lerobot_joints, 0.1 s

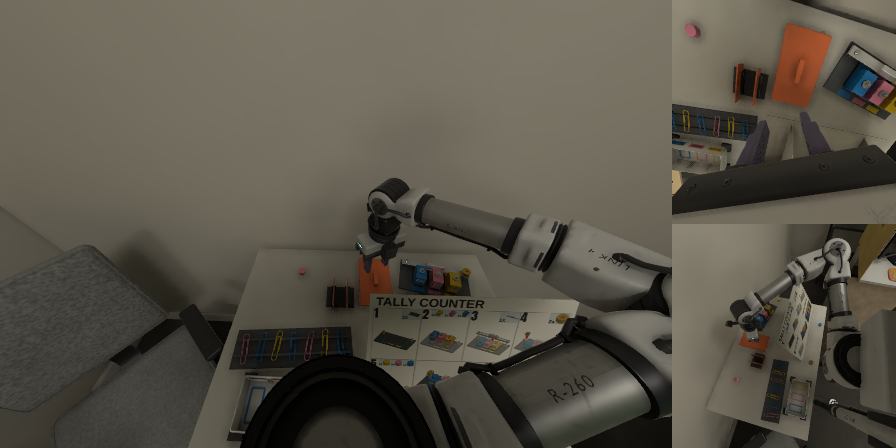R joints 80 107 -92 129 -78 78 22, 601 -98 192, 0 -1 -100, 43 -90 1, 44. Torso joints 678. Base. Camera 251 2 692, 71 2 -71, 2 -100 0
{"j1.pos": 79.8, "j2.pos": 107.1, "j3.pos": -91.8, "j4.pos": 128.8, "j5.pos": -77.9, "j6.pos": 78.3, "j7.pos": 21.7, "grip.pos": 40, "t1.pos": 678.2, "forward.pos": 0.0, "left.pos": 0.0, "turn_left.pos": 0.0}

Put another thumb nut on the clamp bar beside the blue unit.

{"j1.pos": 76.1, "j2.pos": 107.2, "j3.pos": -90.3, "j4.pos": 131.3, "j5.pos": -77.3, "j6.pos": 78.6, "j7.pos": 18.2, "grip.pos": 40, "t1.pos": 678.2, "forward.pos": -0.1, "left.pos": 0.0, "turn_left.pos": 0.0}
